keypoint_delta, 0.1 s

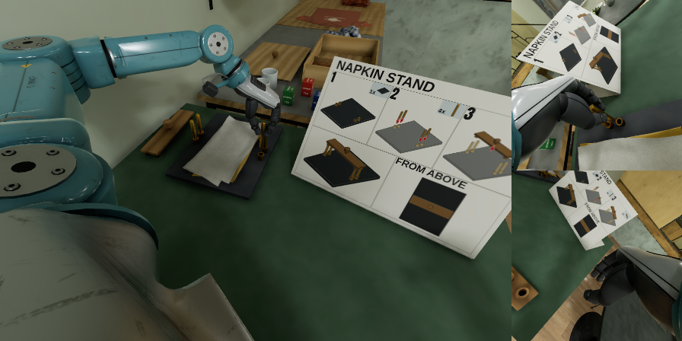R 434 315 -27, 0 100 0, 19 0 98, 30, tips 15 25 124, 21 69 126, 4 70 125. L 17 370 502, -1 100 -1, -100 -1 0, 2, tips 16 -37 124, 22 -56 126, 5 -53 125. Base. Head 51 46. Camera 482, 0 72 70, 100 0 0

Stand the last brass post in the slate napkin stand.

R500500500499500495501500504t500500500m500500500 L500507500505500501496500501t501491497i499508497m499501499 B500500500 E499500
